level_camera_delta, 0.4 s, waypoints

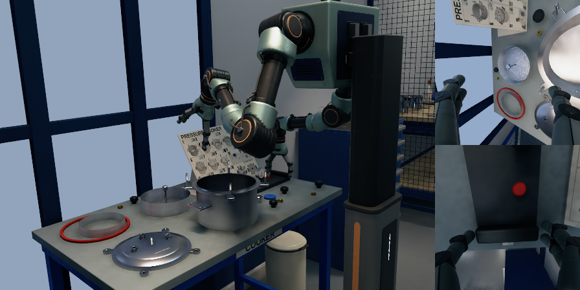R 279 519 1806, 0 100 0, -72 0 70, 105, tips 0 -61 145, 12 61 147, -12 61 147. L -98 237 1379, -40 81 42, 56 58 -59, 126, tips 0 75 145, 12 -74 147, -12 -74 147. Base. Camera 556, -1 20 98, 100 4 0

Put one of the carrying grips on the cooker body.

R500500501499499500475t500508502i500489501m500489501 L500500500501500500500
